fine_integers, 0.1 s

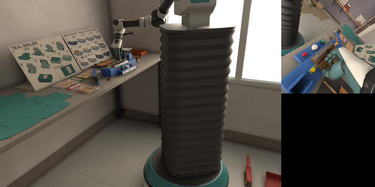R 378 -483 866, -1 -1 -100, 36 93 -1, 29, tips 15 25 124, 24 69 126, 6 68 125, -10 41 61, -21 40 56. Base. Camera 397 1229 1277, -9 -92 -38, -99 12 -5
37777,-48326,86619,-5787,-30810,214,2938,1517,2458,12396,2390,6949,12560,645,6842,12481,-986,4088,6115,-2133,3974,5607,0,0,0

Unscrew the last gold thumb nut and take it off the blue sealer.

37751,-48127,86737,-12414,-28840,18,2989,1527,2470,12396,2391,6930,12561,645,6872,12489,-986,4090,6310,-2071,3968,5864,-11,-9,1
